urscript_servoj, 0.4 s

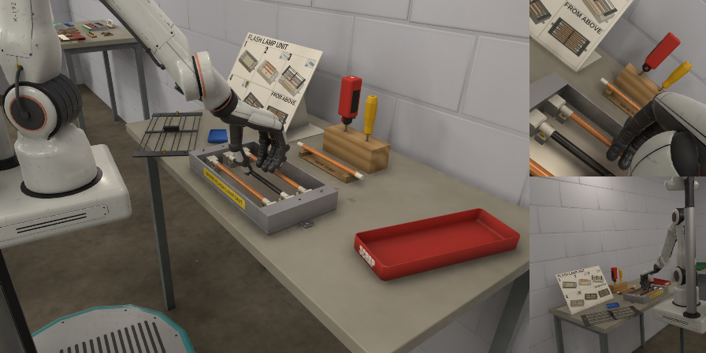R joints 32 -1 141 69 32 -117, 485 -122 52, 8 2 -100, 98 17 8, 19, tips 22 46 176, 30 87 178, 5 86 178, -18 88 173, -39 90 155. Torso joints 505. Base. Camera 78 -965 506, 41 79 -46, 89 -46 0
servoj([0.5536, -0.0218, 2.4644, 1.2093, 0.5500, -2.0487])
rq_move(220)
set_thumb([0.022, 0.046, 0.176])
set_index([0.030, 0.087, 0.178])
set_middle([0.005, 0.086, 0.178])
set_ring([-0.018, 0.088, 0.173])
set_little([-0.039, 0.090, 0.155])
set_torso([0.505])
set_base([0.000, 0.000, 0.0000])

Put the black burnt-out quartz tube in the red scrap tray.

servoj([0.5542, 0.0356, 2.4744, 1.3496, 0.5376, -2.1988])
